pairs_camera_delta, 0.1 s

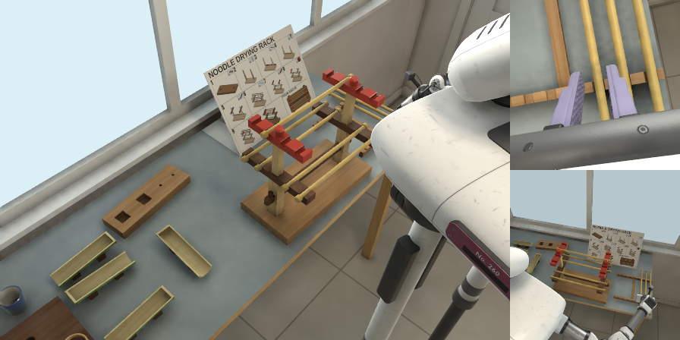R 483 -193 1612, -42 29 86, 68 -53 51, 26. Base. Camera 1100, 0 -69 -72

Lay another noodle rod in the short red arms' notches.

position x=-20 y=+5 z=+32 rotation rx=+0.2 ry=+0.1 rz=+0.0 | base forward=+0 left=+0 turn_left=+0.0
